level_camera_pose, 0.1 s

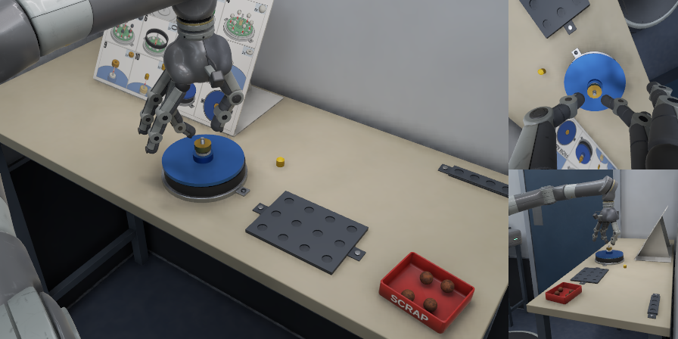R -94 586 886, 0 100 0, -94 0 -35, 28, tips 0 -28 176, 30 100 174, 0 24 178, -30 100 173. Camera 701, 0 61 79, 100 0 0
R477647472500600500406500465028t500500500i500500500m500500500r500500500

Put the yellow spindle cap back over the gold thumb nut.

R482643472499600500420500441029t500501500i500521486m500501500r500519488
